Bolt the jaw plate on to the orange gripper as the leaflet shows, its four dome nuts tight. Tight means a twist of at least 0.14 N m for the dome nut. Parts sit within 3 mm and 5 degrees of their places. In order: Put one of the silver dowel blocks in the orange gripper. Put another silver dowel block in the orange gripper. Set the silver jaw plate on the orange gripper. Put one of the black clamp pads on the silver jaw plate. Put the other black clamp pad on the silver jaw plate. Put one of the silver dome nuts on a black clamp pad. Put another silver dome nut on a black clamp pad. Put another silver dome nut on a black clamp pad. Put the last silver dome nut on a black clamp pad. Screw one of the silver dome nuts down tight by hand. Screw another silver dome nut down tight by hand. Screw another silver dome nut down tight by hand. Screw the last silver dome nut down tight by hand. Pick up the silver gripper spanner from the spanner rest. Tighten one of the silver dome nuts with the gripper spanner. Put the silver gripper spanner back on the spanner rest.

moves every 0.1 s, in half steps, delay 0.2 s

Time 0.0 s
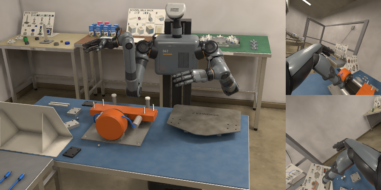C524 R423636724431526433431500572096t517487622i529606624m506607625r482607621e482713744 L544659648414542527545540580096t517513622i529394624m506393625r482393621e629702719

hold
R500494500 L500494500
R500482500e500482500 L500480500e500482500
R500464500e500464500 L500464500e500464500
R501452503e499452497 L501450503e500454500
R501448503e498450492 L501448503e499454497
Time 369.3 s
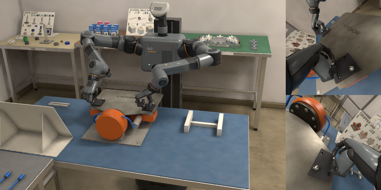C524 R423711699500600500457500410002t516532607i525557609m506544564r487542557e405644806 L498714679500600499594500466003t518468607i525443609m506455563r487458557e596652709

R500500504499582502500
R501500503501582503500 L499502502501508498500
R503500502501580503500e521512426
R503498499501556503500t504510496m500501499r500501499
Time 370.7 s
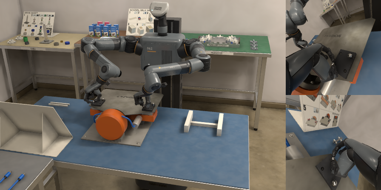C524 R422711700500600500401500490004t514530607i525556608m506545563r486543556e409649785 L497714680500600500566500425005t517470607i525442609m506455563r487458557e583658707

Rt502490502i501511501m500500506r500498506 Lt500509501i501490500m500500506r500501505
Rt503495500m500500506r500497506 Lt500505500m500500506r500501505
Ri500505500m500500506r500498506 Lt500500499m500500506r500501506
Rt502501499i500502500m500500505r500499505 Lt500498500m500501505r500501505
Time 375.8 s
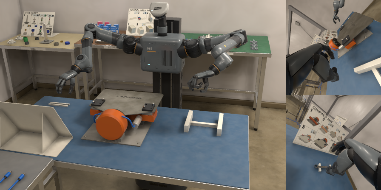C524 R379698711476593472439463430053t517514624i527584625m506584625r487540566e409636830 L570685667476593471597524498016t517477608i526431609m506456575r487460567e646636754

R437562476517472499500t501503499i500497499m500497499
R445550478516476496500t500500499i500497500m500497500e491514450
R458534481516480493500t500504500m500495500e494504447 L500500500
R465524484517484492500i500496500m500496500
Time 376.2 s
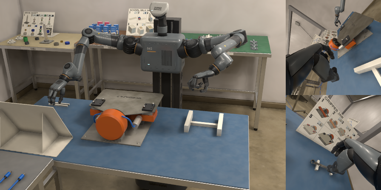C524 R365712706479595477457470415042t517519624i526578624m506577624r487540566e406642822 L570685667476593471597524498016t517477608i526431609m506456575r487460567e646636754

R468526490518488490500t500503500i500499500
R471520490517488492500t501509498i500495499m500495498r500501498
R473520491517488492500t500502500i500499500m500499500r500500501
R478520489516488489500t500497500i500499500m500501500r500500501
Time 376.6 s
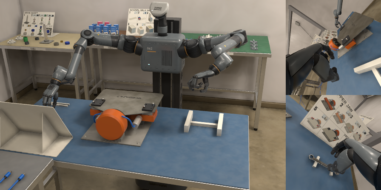C524 R358718704488598487465483408034t517522624i526574624m506572624r487540566e405642810 L570685667476593471597524498016t517477608i526431609m506456575r487460567e646636754

R481522489517488484500t499495501m500502501
R489522491514490488500
R496520495509494494500
R498512499
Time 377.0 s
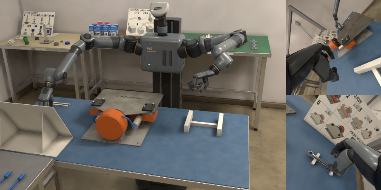C524 R353723702498600497473497404033t517522624i526572624m506572624r487540567e406646798 L570685667476593471597524498016t517477608i526431609m506456575r487460567e646636754

R499504502
hold
hold
hold
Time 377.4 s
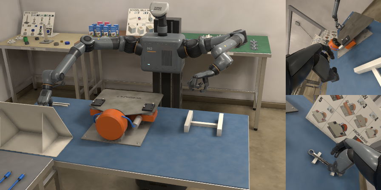C524 R353725701500600500475500403034t517521624i526572624m506572625r487540567e406649794 L570685667476593471597524498016t517477608i526431609m506456575r487460567e646636754

hold
R500510500
R500520500500502500500
R502530501
R502532501500502500500
R502534501
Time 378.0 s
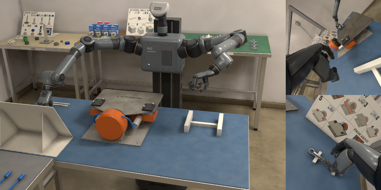C524 R353728701499600500474500403034t517521624i526572624m506572625r487540567e406649793 L570685667476593471597524498016t517477608i526431609m506456575r487460567e646636754

R499528502500502500500
R499520502
R500514500
hold
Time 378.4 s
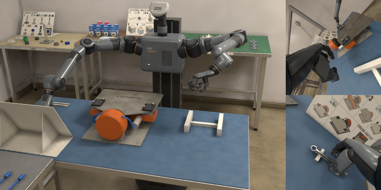C524 R353734702500600500473500404034t517521624i526572624m506572625r487540567e406653792 L570685667476593471597524498016t517477608i526431609m506456575r487460567e646636754

hold
hold
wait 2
Rt500506500i500496500m500495500
hold
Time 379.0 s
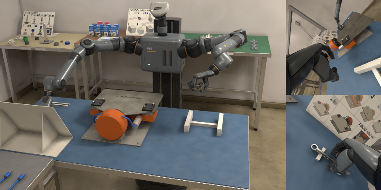C524 R353736701500600500472500404034t517521624i526572624m506572625r487540567e407654791 L570685667476593471597524498016t517477608i526431609m506456575r487460567e646636754

Rt500506500i500496500m500495500
Rt500505500i500496500m500495500
Rt500504500i500496500m500495500
Rt500504500i500496500m500495500
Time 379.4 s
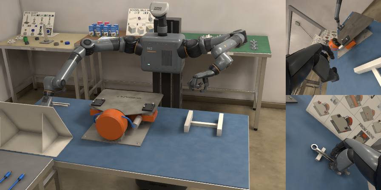C524 R353736701500600500472500404023t517528624i525568624m506566625r487540567e407654791 L570685667476593471597524498016t517477608i526431609m506456575r487460567e646636754

Rt500505500i500496500m500495500
Rt500505500i500496500m500495500
Rt500505500i500496500m500495500
Rt500500499i500496500m500500499
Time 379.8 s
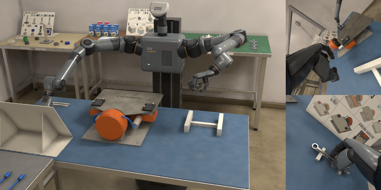C524 R353736701500600500472500404013t517532624i525563624m506560625r487540567e407654791 L570685667476593471597524498016t517477608i526431609m506456575r487460567e646636754

Ri500496500m500500499
Rt501508498i500498500m500496499
Rt502520494i500495498m500490497r500500497
Rt503529489i499490496m500486494
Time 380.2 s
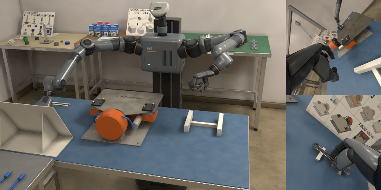C524 R353736701500600500472500404009t517533623i525559625m506559624r487540567e407654791 L570685667476593471597524498016t517477608i526431609m506456575r487460567e646636754

Rt503523489i499489495m500488493r500500497
Rt503518491i499489496m500491495r500500497
Rr500500497
Rr500500497
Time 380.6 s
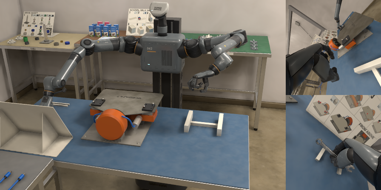C524 R353736701500600500472500404000t518548620i524556623m506551622r487540563e407654791 L570685667476593471597524498016t517477608i526431609m506456575r487460567e646636754

Rt503518491m500491495r500500497
R500494500
R500490500i499488495m500491496r500501498
R500486500r500501498
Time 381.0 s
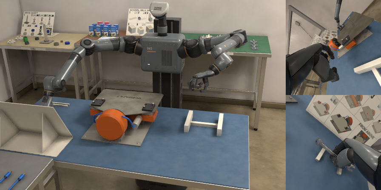C524 R353736701500600500472500404000t518548620i524557624m506551622r487540559e407654791 L570685667476593471597524498016t517477608i526431609m506456575r487460567e646636754

R502480501
R502474501t503518491m500491495r500501499
R500472500
R500474500r500501499
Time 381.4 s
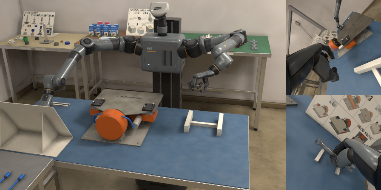C524 R353733701500600500472500404000t518548620i524557624m506550622r487541557e406652792 L570685667476593471597524498016t517477608i526431609m506456575r487460567e646636754

R500480500m500491495
hold
hold
hold
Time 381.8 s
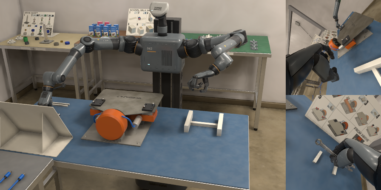C524 R353728702500600500472500404000t518548620i524557624m506550622r486542556e406650794 L570685667476593471597524498016t517477608i526431609m506456575r487460567e646636754

hold
hold
R501506503
R501514503
R501522505500498500500
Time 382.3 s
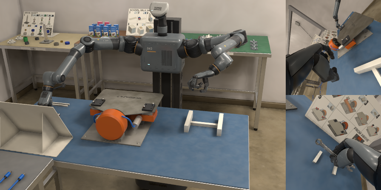C524 R353728702500600500472500404000t518549620i524557624m506550622r486542556e406650794 L570685667476593471597524498016t517477608i526431609m506456575r487460567e646636754

R501526505500496500500
R501526505500496500500
R502522504
R502516504500498500500
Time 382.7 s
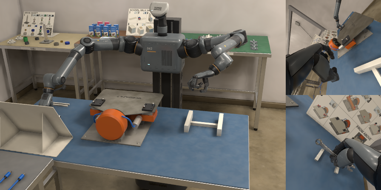C524 R353733703500600500474500403000t518549620i524557624m506550622r486542556e406652794 L570685667476593471597524498016t517477608i526431609m506456575r487460567e646636754

R501510503
hold
hold
hold
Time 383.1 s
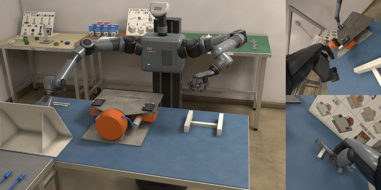C524 R353736703500600500475500403000t518549620i524557624m506550622r486542556e406654793 L570685667476593471597524498016t517477608i526431609m506456575r487460567e646636754

R502500501t501509496i499494498m500495498
Rt500499500i500499500m500499500
Ri500501500m500501500
R500500500t500499500i500502500m500502500
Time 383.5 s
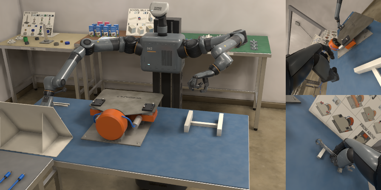C524 R354737703500600500475500403000t517548620i524557624m506550623r486542556e406654793 L570685667476593471597524498016t517477608i526431609m506456575r487460567e646636754

Rt500499500i500502500
Rt500498500i500503500m500503500
Rt499488501i501510500m500511500r500499504
Rt499480502i501515500m500516501r500498506
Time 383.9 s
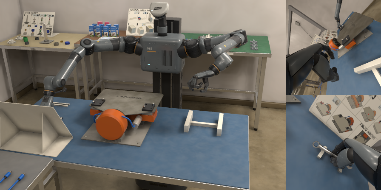C524 R354737703500600500475500403000t518546621i525559624m506552623r486542556e406654793 L570685667476593471597524498016t517477608i526431609m506456575r487460567e646636754

Rt499481502i502518500m500516501r500498508
Ri501515500m500511501
Rt500494501i501510500m500505500r500500504
Rm500501500
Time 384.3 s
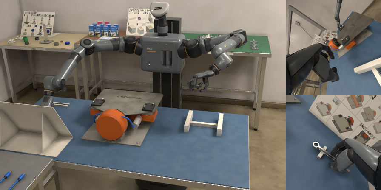C524 R354736703500600500475500403029t517527623i526575624m506569624r487540564e406654793 L570685667476593471597524498016t517477608i526431609m506456575r487460567e646636754

Ri500501500m500499500
Ri500499501
Ri500498501
Ri500497501
Ri500496500
Ri499495500
Ri499494500
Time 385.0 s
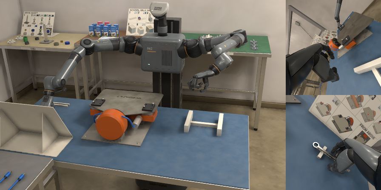C524 R354736703500600500475500403036t517523623i527580625m506571624r487540566e406654793 L570685667476593471597524498016t517477608i526431609m506456575r487460567e646636754

hold
Ri500496500
Ri500497500
Ri500497500
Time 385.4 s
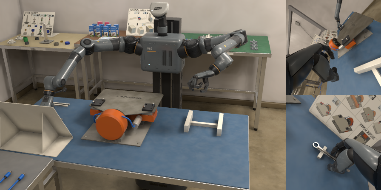C524 R354736703500600500475500403034t517523623i526575625m506571624r487540566e406654793 L570685667476593471597524498016t517477608i526431609m506456575r487460567e646636754

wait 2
R499498502
R500496500500500500500
R498494492495500501500i500500499
R497494486490502501500
Ri500499500
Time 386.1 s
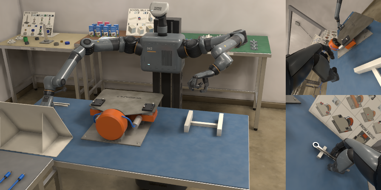C524 R354736703500600500475499403032t517523623i526572625m506571624r487540566e406654794 L570685667476593471597524498016t517477608i526431609m506456575r487460567e646636754

R499500497497500501500
hold
hold
Rt500502500i500498500m500498500
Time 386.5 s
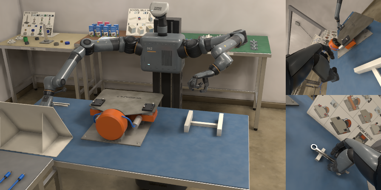C524 R353735701499600495475495403032t517523623i526572625m506571624r487540566e406654794 L570685667476593471597524498016t517477608i526431609m506456575r487460567e646636754

Rt500504500i500495500m500496500
Rt500504500m500496500
Rt500504500i500495500m500496500
Rt500503500i500495500m500496500
Rt500503500i500495500m500496500
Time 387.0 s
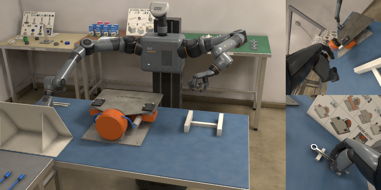C524 R353735701499600495475495403024t517527623i525567625m506567624r487540566e406654794 L570685667476593471597524498016t517477608i526431609m506456575r487460567e646636754

Rt500503500i500495500m500496500
Rt500504500i500495500m500496500
Rt500504500i500495500m500496500
Rt500504500i499495500m500496500
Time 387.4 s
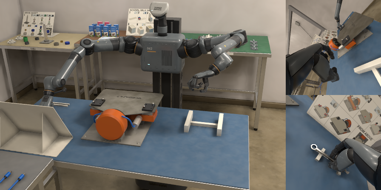C524 R353735701499600495475495403015t517530623i525561625m506562624r487540566e406654794 L570685667476593471597524498016t517477608i526431609m506456575r487460567e646636754

Rt500499500i500499500m500495500
Rt500501500i500497499m500499500
Rt500506498i500496498m500499499
Rt501511497i500495498m500498498r500500497
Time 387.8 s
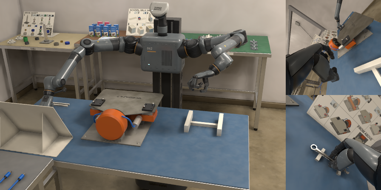C524 R353735701499600495475495403011t517530624i524558625m506558625r487540566e406654794 L570685667476593471597524498016t517477608i526431609m506456575r487460567e646636754

Rt501513496i500494498m500497498
Rr500500497
Rr500500497
Rm500496498
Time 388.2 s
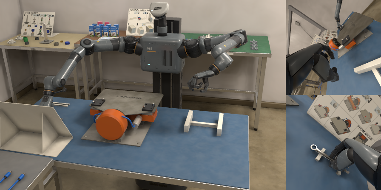C524 R353735701499600495475495403009t517533623i524558625m506559624r487540564e406654794 L570685667476593471597524498016t517477608i526431609m506456575r487460567e646636754

Rt502510497r500500497
hold
Rr500501497
hold
hold
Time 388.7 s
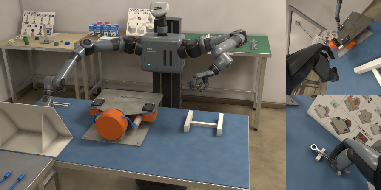C524 R353735701499600495475495403009t517533623i524558625m506559624r487540560e406654794 L570685667476593471597524498016t517477608i526431609m506456575r487460567e646636754

R500494500r500501498
R500488500
R500474500
R503458499
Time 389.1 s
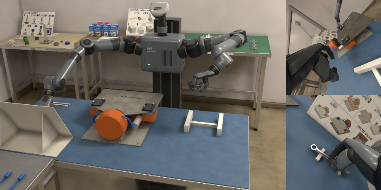C524 R353735701499600495475495403009t517533623i524558625m506559624r487542557e406654794 L570685667476593471597524498016t517477608i526431609m506456575r487460567e646636754

R505436499
R512422500500496500500e501458522
R522418499
R532422501500494500500
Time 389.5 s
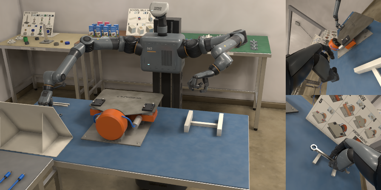C524 R354724701499600495475495403009t517533623i524558625m506559624r486542556e406650797 L570685667476593471597524498016t517477608i526431609m506456575r487460567e646636754

R539426501
R545430499501496498500
R550434498501494498500
R557442499500494500500
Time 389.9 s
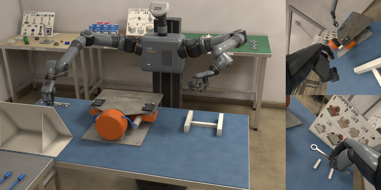C524 R361708701499600495479495402009t517533623i524558625m506559624r486542556e406642803 L570685667476593471597524498016t517477608i526431609m506456575r487460567e646636754

R568466499500494500500
R579490501500494500500
R582506500501494498500
R582514500499494497500
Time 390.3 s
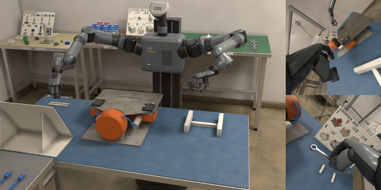C524 R374698701498600495483495402009t517533623i524558625m506559624r486542556e406637810 L570685667476593471597524498016t517477608i526431609m506456575r487460567e646636754

R583514499498494499500
R582512500500496500500
R574508501500496500500
R563506501
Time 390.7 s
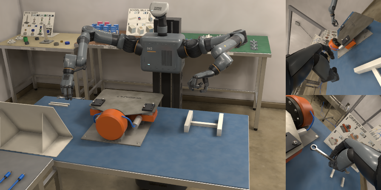C524 R392701701499600495487495401009t517533623i524558625m506559624r486542556e407637815 L570685667476593471597524498016t517477608i526431609m506456575r487460567e646636754

R542504500
R525504501501498498500
R512502500
hold
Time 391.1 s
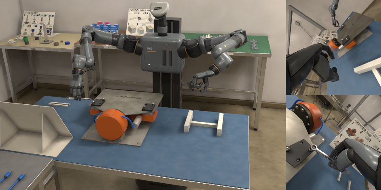C524 R404702701499600495488495401009t517533623i524558625m506559624r486542556e407637816 L570685667476593471597524498016t517477608i526431609m506456575r487460567e646636754

hold
hold
hold
R499502495500494500500
R499504490498488499500e501494487
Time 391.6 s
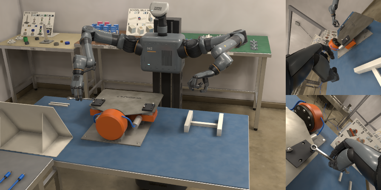C524 R405702701500600495489495401009t517533623i524558625m506559624r486542556e407637815 L570685667476593471597524498016t517477608i526431609m506456575r487460567e646636754

R499504486498482499500
R497504482500480500500
R498506487500482500500
R499506490500488500500
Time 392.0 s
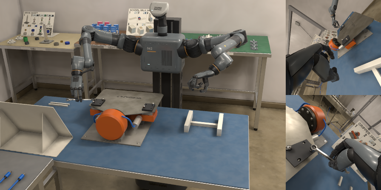C524 R404703698500600495499495400009t517533623i524558625m506559624r486542556e407636813 L570685667476593471597524498016t517477608i526431609m506456575r487460567e646636754

R500508496
R500512500
R501510503500500500500
hold
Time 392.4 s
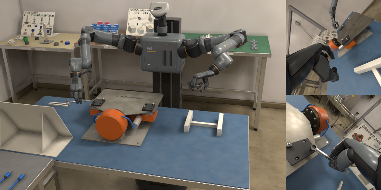C524 R404705696500600495506495400009t517533623i524558625m506559624r486542556e407637810 L570685667476593471597524498016t517477608i526431609m506456575r487460567e646636754

R500500500
hold
hold
hold
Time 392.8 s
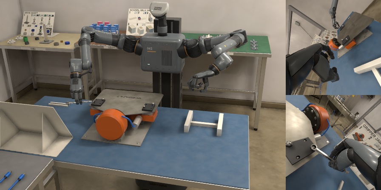C524 R404706697500600495506495400009t517533623i524558625m506559624r486542556e406637810 L570685667476593471597524498016t517477608i526431609m506456575r487460567e646636754

hold
R500502500
R500506500
R499506502500502500500
R500504504500506500500
R499504506500508500500
R499504506499510502500
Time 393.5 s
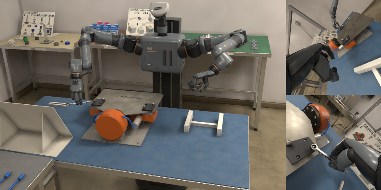C524 R404707697501600495506495400009t517533623i524558625m506559624r486542556e406637809 L570685667476593471597524498016t517477608i526431609m506456575r487460567e646636754

R500504507499510502500
R500504507500510500500
R500502504500508500500
R500502504500506500500
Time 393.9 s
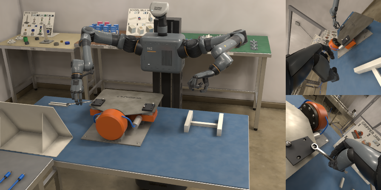C524 R404708698500600495499495400009t517533623i524558625m506559624r486542556e406638811 L570685667476593471597524498016t517477608i526431609m506456575r487460567e646636754

R501500503500504500500
hold
hold
R500500500
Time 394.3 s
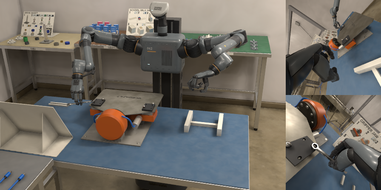C524 R404708699500600495494495400009t517533623i524558625m506559624r486542556e406638812 L570685667476593471597524498016t517477608i526431609m506456575r487460567e646636754

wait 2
R500492500
R500484500
R500476500
R503472499
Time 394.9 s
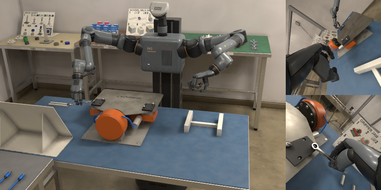C524 R404708699500600495494495400009t517533623i524558625m506559624r486542556e406638812 L570685667476593471597524498016t517477608i526431609m506456575r487460567e646636754

R522466499500502500500
R544466496500504500500
R566476496500506500500
R578490496500506500500
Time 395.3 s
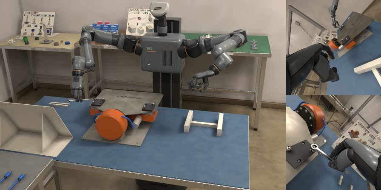C524 R406702699500600495494495400009t517533623i524558625m506559624r486542556e407637814 L570685667476593471597524498016t517477608i526431609m506456575r487460567e646636754

R582498496500506500500
R580500495500506500500
R580500495500506500500e502496473
R582500496500506500500
